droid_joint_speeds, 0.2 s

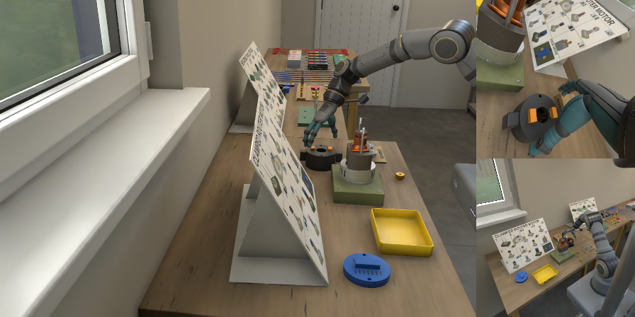R joints 14 41 -22 81 58 65 -105, 538 -147 82, 0 0 -100, 68 73 0, 81, tips 13 -19 99, 18 98 100, 4 98 101. Torso joints 573. Base. Camera 572 1120 575, 16 -90 -40, -99 -17 -1

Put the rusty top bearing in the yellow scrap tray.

[-0.02, 0.00, -0.03, 0.00, 0.02, 0.01, -0.01, 0.00, 0.000, 0.000, 0.000, 0.000, 0.000, 0.000, 0.000, 0.000, 0.000, 0.000, 0.000, 0.000, 0.00]
